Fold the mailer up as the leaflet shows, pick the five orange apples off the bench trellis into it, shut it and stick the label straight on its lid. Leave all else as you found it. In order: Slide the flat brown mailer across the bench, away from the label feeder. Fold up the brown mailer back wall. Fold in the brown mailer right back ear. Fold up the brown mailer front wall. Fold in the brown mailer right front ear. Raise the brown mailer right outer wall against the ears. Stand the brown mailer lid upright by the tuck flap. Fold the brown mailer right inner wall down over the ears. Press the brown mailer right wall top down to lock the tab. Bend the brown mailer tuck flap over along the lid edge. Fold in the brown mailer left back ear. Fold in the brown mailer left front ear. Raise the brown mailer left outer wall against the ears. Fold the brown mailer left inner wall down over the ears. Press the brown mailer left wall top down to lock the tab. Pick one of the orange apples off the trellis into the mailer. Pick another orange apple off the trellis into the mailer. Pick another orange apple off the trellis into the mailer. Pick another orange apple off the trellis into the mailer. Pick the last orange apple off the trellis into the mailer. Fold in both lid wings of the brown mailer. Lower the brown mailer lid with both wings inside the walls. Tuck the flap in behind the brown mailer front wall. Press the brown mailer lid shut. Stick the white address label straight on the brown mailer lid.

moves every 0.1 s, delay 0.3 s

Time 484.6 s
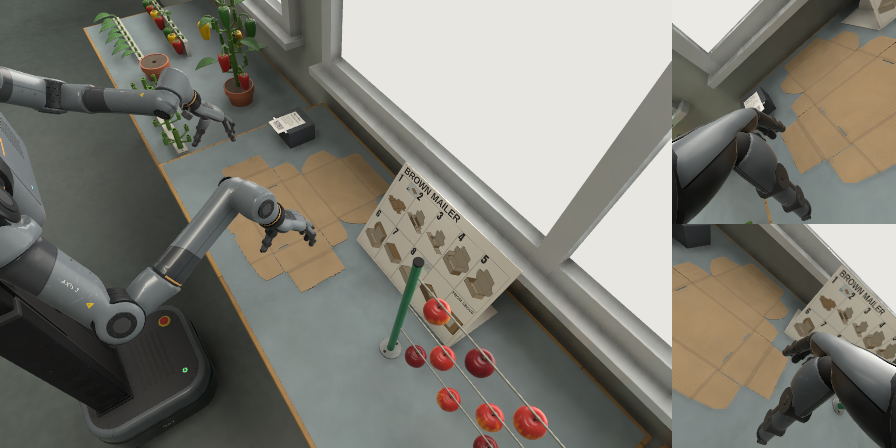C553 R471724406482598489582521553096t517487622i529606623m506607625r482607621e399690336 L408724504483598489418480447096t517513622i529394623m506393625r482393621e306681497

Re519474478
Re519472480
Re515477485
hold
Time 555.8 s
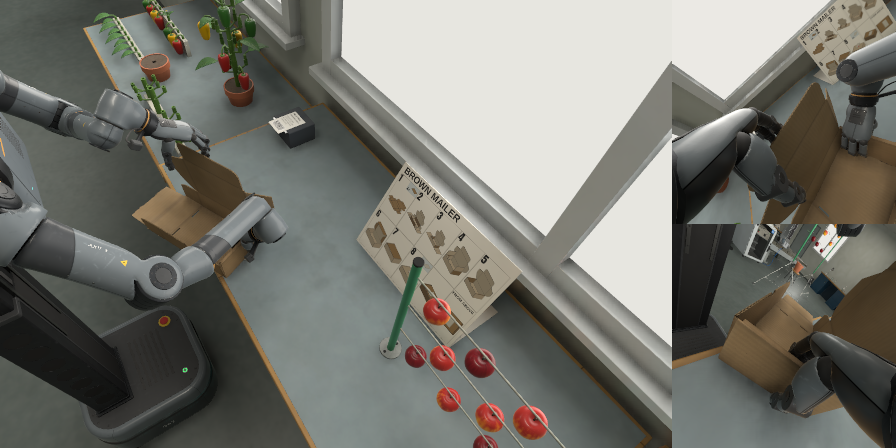C553 R435766427494600504417493556035t517525624i526576625m506577625r485575621e415680351 L406698454500600500413500450076t517499624i528407625m506407624r483407621e315689485

R501500500t501505498i500496499m500498499r500498499
R501500499501500501500t502520493i499487497m500493498r500496499
R501500499t504533485i498479494m500489497r500494499
R501500500t504534483i498478494m500489497
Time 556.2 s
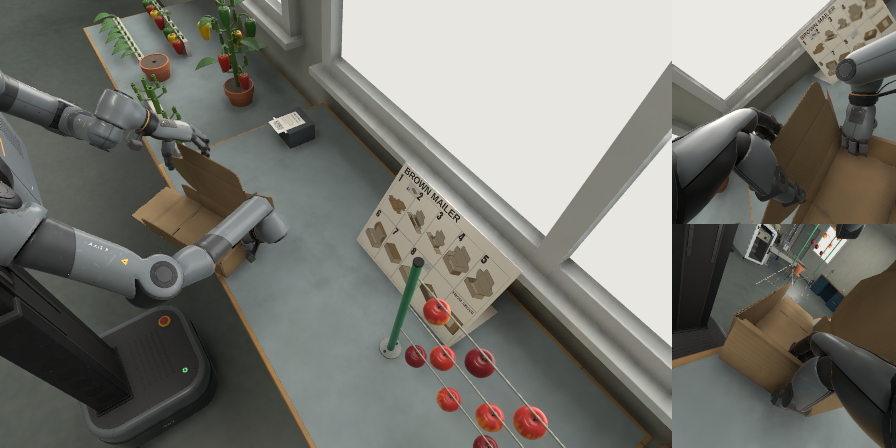C553 R435766426493600504417492555032t517528624i526576625m506577625r485575621e416679352 L406698454500600500413500450076t517499624i528407625m506407624r483407621e315689485

Rt504531485i498479494m500490497r500494499
R501500500500499501500i498480494m500491498r500494499
Rt505526487i499481494m500492498r500494499
Rt504520490i499482494m500493498
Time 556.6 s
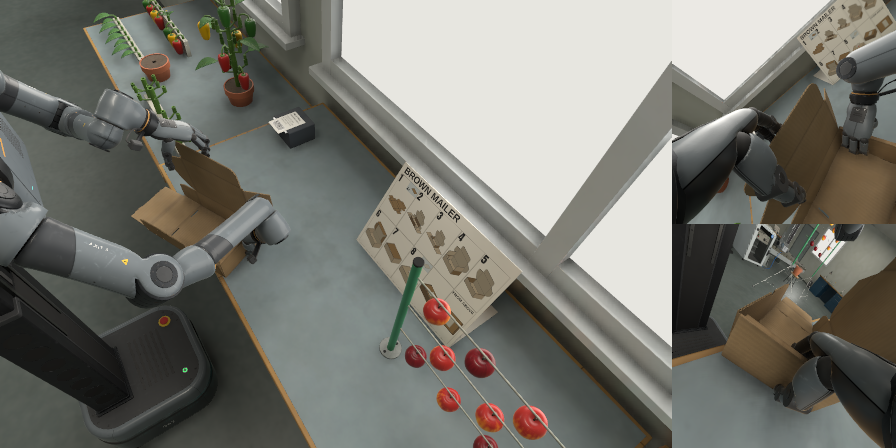C553 R436766426492600505417491555015t517538620i526569623m506570623r485571620e416679352 L406698454500600500413500450076t517499624i528407625m506407624r483407621e315689485

R500500499501500500500m500492498
Rt504521490i499481494m500492498
Rt504522489m500492498r500497500
hold
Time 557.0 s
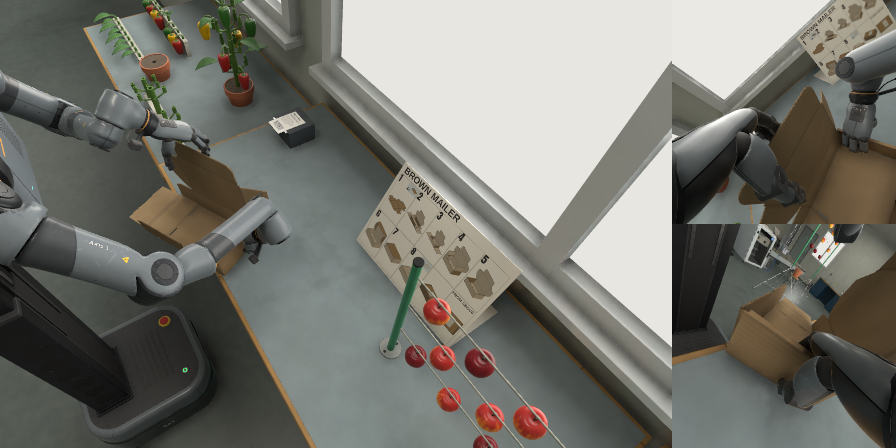C553 R436766426491599505416490554003t517545619i525564623m506566622r486567620e416679353 L406698454500600500413500450075t517499624i528407625m506407624r483407621e315689485

Rt505523488i498480493m500490497r500496499
hold
R500500499
R500499498
Rt505524488i498480492m500490496r500496499
